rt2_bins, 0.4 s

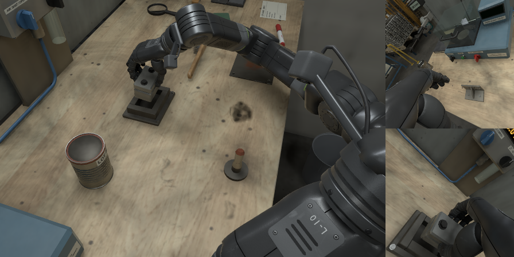R 409 -576 100, 3 -14 -99, 73 -67 12, 44, tips 15 18 124, 20 77 126, 4 77 125, -12 76 122, -28 76 110. L 504 -10 308, 0 0 -100, -100 0 0, 96, tips 15 12 123, 21 -106 124, 4 -106 125, -13 -107 122, -28 -104 102. Camera 598 37 627, -31 -58 -75, -89 46 2

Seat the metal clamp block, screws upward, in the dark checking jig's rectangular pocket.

0 129 129 119 126 127 124 179 128 128 128 128 128 128 128 128 128 128 128 128 128 128 128 128 128 128 128 128 128 0 128 128 128 128 128 128 128 128 128 128 128 128 128 128 128
